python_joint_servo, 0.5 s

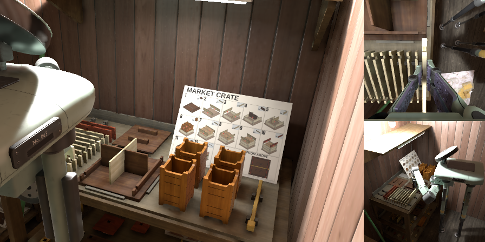R joints -97 104 49 140 48 103 45, 438 83 150, -1 -1 -100, -99 15 0, 8. Torso joints 601. Base. Camera -379 -470 663, 90 15 -41, 19 -98 6
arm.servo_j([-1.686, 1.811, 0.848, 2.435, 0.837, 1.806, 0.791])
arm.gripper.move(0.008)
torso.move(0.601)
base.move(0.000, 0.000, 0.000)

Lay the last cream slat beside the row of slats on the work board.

arm.servo_j([-1.822, 1.773, 1.022, 2.489, 1.007, 1.725, 0.955])
arm.gripper.move(0.000)
